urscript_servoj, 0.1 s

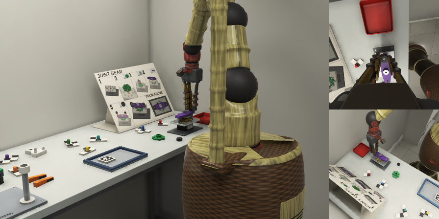R joints 38 24 27 82 0 47 53, 523 -387 108, 0 0 -100, -100 3 0, 24. Torso joints 244. Camera -708 1163 599, 65 -72 -25, -74 -67 -1
servoj([0.6684, 0.4153, 0.4682, 1.4344, 0.0066, 0.8184, 0.9281])
rq_move(209)
set_torso([0.244])

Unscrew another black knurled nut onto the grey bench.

servoj([0.6683, 0.4090, 0.4724, 1.4390, 0.0072, 0.8105, 0.4305])
rq_move(229)
